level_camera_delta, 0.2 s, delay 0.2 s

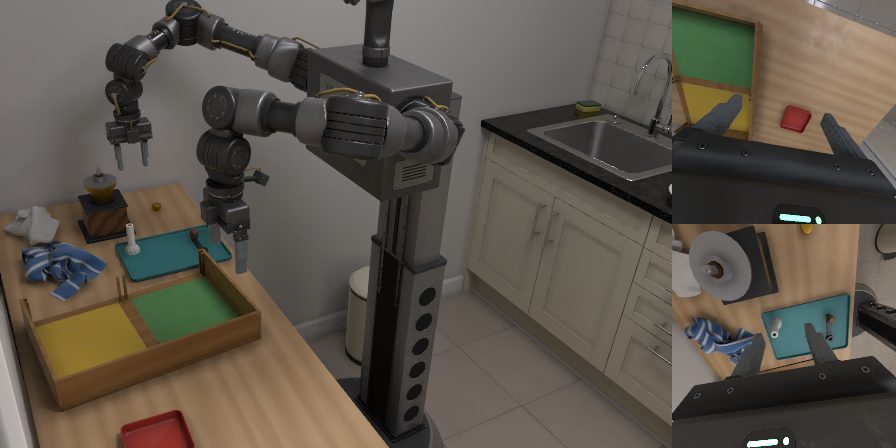R -523 771 1675, 0 100 1, 87 -1 49, 56. L -178 683 1095, 0 100 0, 53 0 -85, 110. Base. Camera 1010, 2 49 87, 100 -5 0

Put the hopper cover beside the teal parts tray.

R402498539498500501500 L500500500
